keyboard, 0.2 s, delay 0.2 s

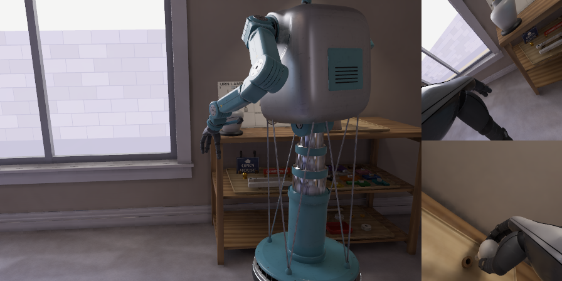R 717 227 2088, 0 100 0, 11 0 99, 34, tips 15 21 124, 24 69 126, 7 71 125. L -1 349 1311, 0 100 0, 47 0 -88, 96, tips 15 12 123, 21 -106 124, 4 -106 125. Base. Camera 1097, 0 22 98, 100 2 0

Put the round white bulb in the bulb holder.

R> a39 r26 s22 q11 x15
